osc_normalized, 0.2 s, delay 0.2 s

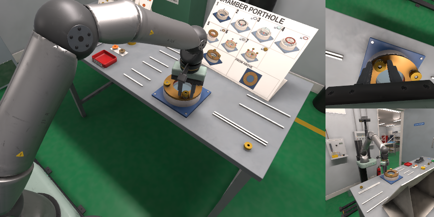R 651 -45 73, 0 0 -100, -41 91 0, 34. Base. Camera 174 -328 621, 50 41 -76, 66 -75 2

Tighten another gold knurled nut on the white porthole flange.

[0.000, 0.000, 0.000, -0.012, -0.007, 0.642, 0.38, 0.000, 0.000, 0.000]
